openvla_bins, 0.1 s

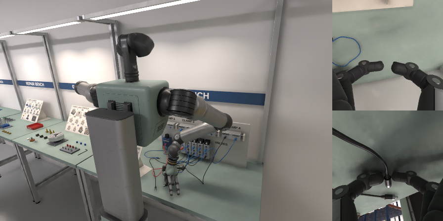R 10 469 1128, -17 97 16, 38 21 -90, 11, tips 0 -15 128, 23 103 129, 0 14 130, -23 103 129. L -310 161 1498, 10 93 35, -66 -20 72, 11, tips 0 15 128, 23 -103 129, 0 -14 130, -23 -103 129. Base. Camera 793, -5 -95 -31

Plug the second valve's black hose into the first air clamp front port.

128 129 128 128 128 128 23 128 128 128 128 128 128 128 128 128 128 128 128 128 128 128 128 128 128 22 128 128 128 128 128 128 128 128 128 128 128 128 128 128 128
